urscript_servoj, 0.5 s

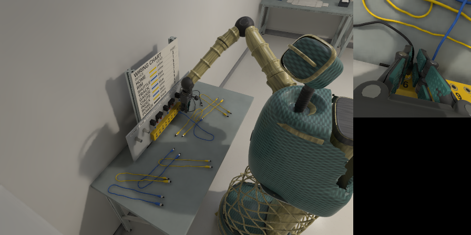R joints 127 38 36 116 -79 -51 67, 689 -209 72, 10 -1 -99, 7 100 0, 13. Torso joints 600. Base. Camera 192 824 1109, 35 -63 -70, -90 -44 -5
servoj([2.2108, 0.6589, 0.6324, 2.0162, -1.3868, -0.8908, 1.1633])
rq_move(226)
set_torso([0.600])
set_base([0.000, 0.000, 0.0000])

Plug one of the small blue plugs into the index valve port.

servoj([2.2145, 0.6600, 0.6318, 2.0201, -1.3860, -0.8914, 1.1648])
rq_move(194)
set_base([0.000, 0.000, 0.0005])
